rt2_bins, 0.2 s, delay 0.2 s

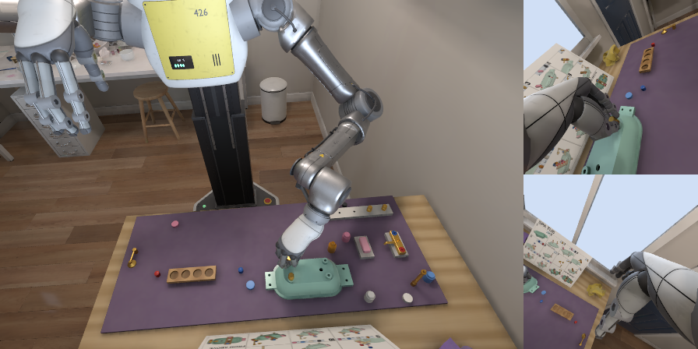R 555 -90 568, 0 0 -100, 100 0 0, 104, tips 9 -10 133, 25 112 135, 7 113 135, -11 113 131. L 608 221 101, 5 -6 -100, -64 76 -8, 4, tips 16 -37 134, 26 -57 135, 6 -59 135, -11 -47 60. Base. Camera 947 163 780, -69 1 -72, 6 100 -5

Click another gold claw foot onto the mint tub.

0 128 128 128 128 128 128 0 128 128 128 128 128 128 128 128 128 128 128 128 128 128 128 128 128 128 255 130 130 129 128 127 129 128 126 129 128 128 128 128 128 128
